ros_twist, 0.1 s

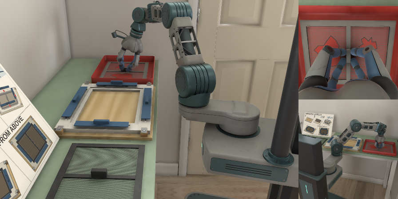R 598 -326 12, 31 6 -95, -50 -84 -21, 24, tips 0 -21 157, 23 0 157, 0 22 156, -21 0 157. Base. Camera 130 1011 487, 23 -88 -42, -97 -25 1

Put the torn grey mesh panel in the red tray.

twist: {linear: {x: -0.001, y: 0.002, z: 0.083}, angular: {x: 0.00, y: 0.00, z: 0.00}}
gripper: {position: 0.049}
thumb: {thumb_x: 0.000, thumb_y: -0.057, thumb_z: -0.001}
index: {index_x: 0.046, index_y: 0.000, index_z: -0.005}
middle: {middle_x: 0.000, middle_y: 0.056, middle_z: 0.000}
ring: {ring_x: -0.057, ring_y: 0.000, ring_z: 0.000}
cmd_vel: {linear: {x: 0.000, y: 0.000}, angular: {z: 0.00}}
